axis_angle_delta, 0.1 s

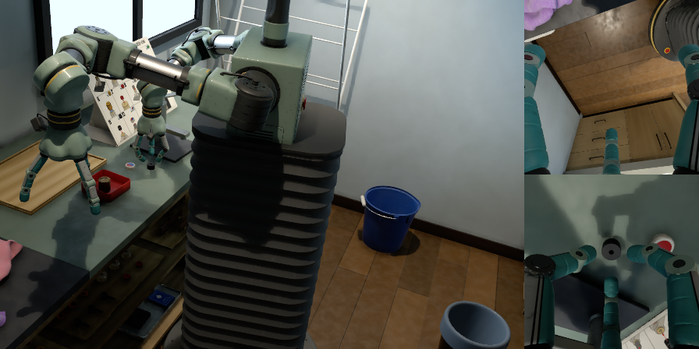R 400 -206 846, 0 0 -100, 97 -24 0, 39, tips 0 -28 147, 24 14 147, -24 14 147. L 348 493 1137, 0 0 -100, 0 -100 0, 142, tips 0 82 147, 71 -41 147, -71 -41 147. Base. Camera -110 1422 1786, 7 -86 -50, -98 -15 11

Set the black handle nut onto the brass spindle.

right position: 0.0 0.1 -2.7; rotation: 0.69 -0.73 -0.03 0.5; gripper: 3.8; thumb: 0.0 0.2 0.0; index: -0.2 -0.1 0.0; middle: 0.2 -0.1 0.0
left position: 0.0 0.0 0.0; rotation: 0.37 0.93 -0.05 0.1
base: 0.0 0.0 0.0
